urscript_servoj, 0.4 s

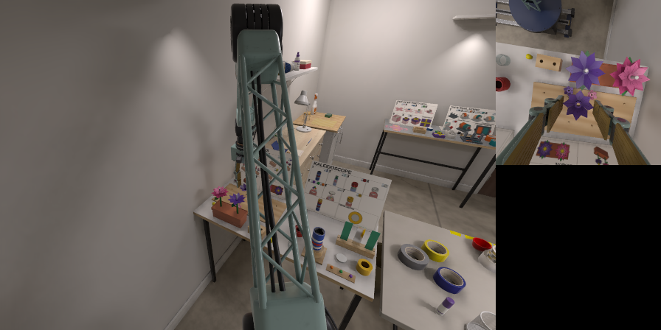R joints 54 43 100 -1 35 36, 504 -647 215, 1 -2 -100, 100 1 1, 70. Torso joints 230. Base. Camera 26 133 884, 44 -74 -51, -86 -51 0
servoj([0.9360, 0.7507, 1.7480, -0.0092, 0.6186, 0.6274])
rq_move(154)
set_torso([0.230])
set_base([0.000, 0.000, 0.0000])

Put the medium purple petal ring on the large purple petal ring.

servoj([0.9048, 0.6903, 1.7854, 0.0034, 0.6635, 0.6473])
rq_move(171)
set_base([0.000, 0.000, 0.0001])
